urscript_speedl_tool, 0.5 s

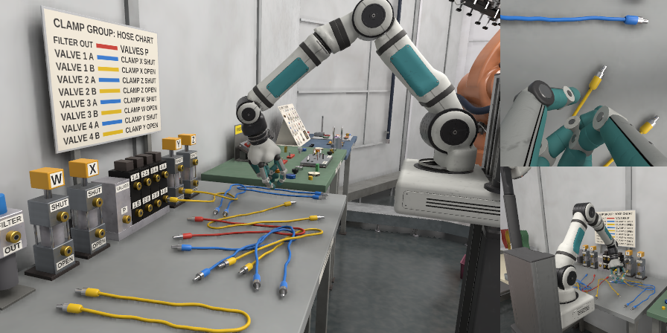R 79 305 1170, 33 91 25, 29 15 -95, 26, tips 0 -20 147, -20 7 93, 12 16 146, -13 18 147, 12 4 124. Base. Camera 393, 0 22 98, 100 -1 0

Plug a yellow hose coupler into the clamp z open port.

speedl(in_tool([0.024, 0.014, 0.016, -0.01, 0.15, -0.68]), a=5)
rq_move(213)
set_thumb([0.000, 0.000, 0.000])
set_index([0.000, 0.000, 0.000])
set_middle([0.000, 0.000, 0.000])
set_ring([0.000, 0.000, 0.000])
set_little([0.000, 0.000, 0.000])
set_base([0.000, 0.000, 0.000])
